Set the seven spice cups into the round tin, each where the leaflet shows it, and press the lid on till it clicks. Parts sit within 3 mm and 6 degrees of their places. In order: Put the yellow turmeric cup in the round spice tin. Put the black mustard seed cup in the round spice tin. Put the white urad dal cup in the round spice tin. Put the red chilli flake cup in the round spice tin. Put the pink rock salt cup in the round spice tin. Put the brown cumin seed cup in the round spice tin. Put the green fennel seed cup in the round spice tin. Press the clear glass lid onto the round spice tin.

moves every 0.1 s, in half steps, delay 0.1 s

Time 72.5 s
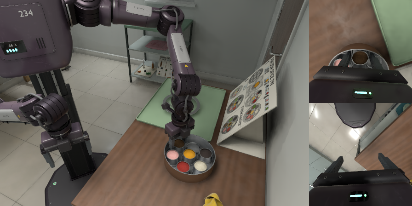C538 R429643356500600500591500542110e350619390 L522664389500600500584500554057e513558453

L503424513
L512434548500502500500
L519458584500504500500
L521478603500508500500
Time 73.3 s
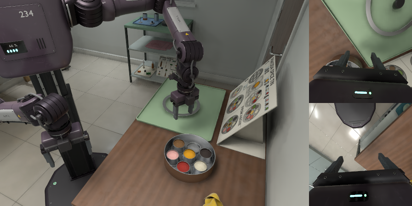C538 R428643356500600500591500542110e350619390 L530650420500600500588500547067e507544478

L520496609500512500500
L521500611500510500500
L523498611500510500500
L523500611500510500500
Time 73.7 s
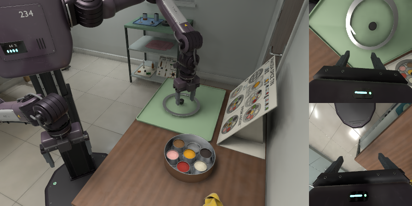C538 R428643356500600500591500542110e351619390 L535650447500600500592500538067e497535492

L524502609500510500500e472480527
L522502607500510500500e477484520
L519502604500510498500e480486516
L517498604500510498500
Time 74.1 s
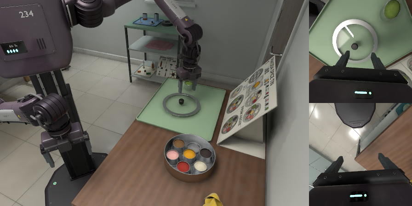C538 R429643356500600500591500542110e351620390 L541650470500600500595500531067e491531497

L519494604500510500500
L520494607502510500500
L520500598500508500500
L517504581
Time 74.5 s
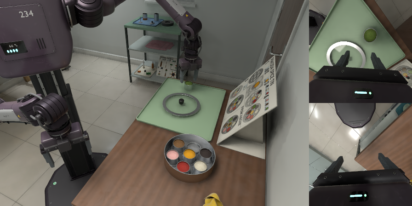C538 R428643356500600500591500542110e351620390 L545650490499600500597501524067e489529498

L513506562500502498500
L507512542
L501514523
L498508508
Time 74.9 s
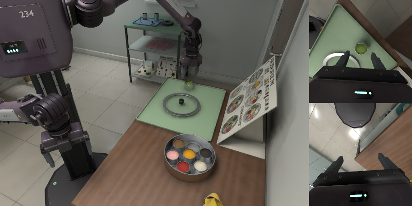C538 R429643356500600500591500542110e351620390 L548653503500600500597500523067e491531497

hold
hold
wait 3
L496500501
hold
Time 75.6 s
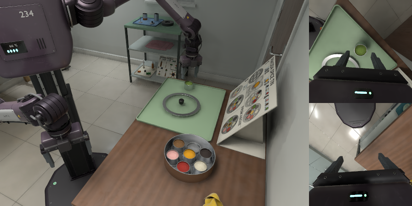C538 R428643356500600500591500542110e351620390 L548653503500600500597500523067e491531497

hold
hold
L498508500
L500518498
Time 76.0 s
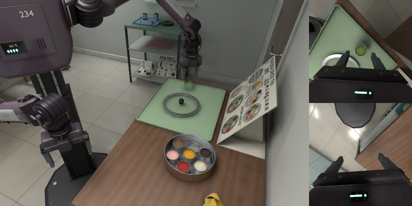C538 R428643356500600500591500542110e351620390 L548654503500600500597500523067e492532497

L500532498
L500544498
L500542500
L498532500500500500492
